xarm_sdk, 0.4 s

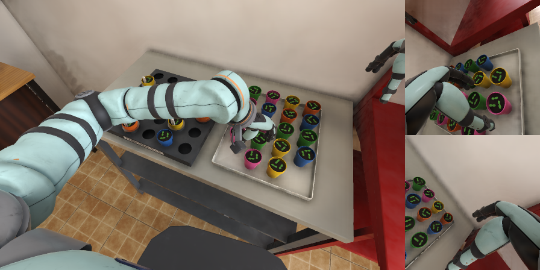R 506 -244 288, 0 0 -100, 100 0 0, 81, tips 13 -10 103, 18 89 104, 3 89 105. L 399 -32 140, 0 0 -100, -58 82 1, 68, tips 12 1 104, 18 -80 105, 3 -80 105. Base. Head 15 50. Camera 107 19 550, 56 17 -81, 26 -97 -2
right.set_servo_cartesian([505.6, -244.1, 287.7, -179.9, -0.1, 89.9])
right.set_gripper_position(850)
right.move_thumb(12.6, -10.2, 103.3)
right.move_index(17.8, 89.0, 104.3)
right.move_middle(3.4, 89.4, 105.3)
left.set_servo_cartesian([398.7, -31.8, 139.6, 179.7, 0.0, -144.8])
left.set_gripper_position(720)
left.move_thumb(12.4, 1.1, 104.4)
left.move_index(18.0, -79.8, 105.4)
left.move_middle(3.0, -79.7, 105.3)
base.move(0.0, 0.0, 0.0)
head.move(15.1, 50.1)

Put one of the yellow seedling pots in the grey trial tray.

right.set_servo_cartesian([505.3, -244.5, 287.9, -180.0, -0.1, 90.0])
left.set_servo_cartesian([396.5, -99.4, 122.1, 180.2, -0.1, -144.8])
left.set_gripper_position(721)
left.move_index(17.9, -80.0, 105.3)
left.move_middle(3.0, -79.9, 105.3)
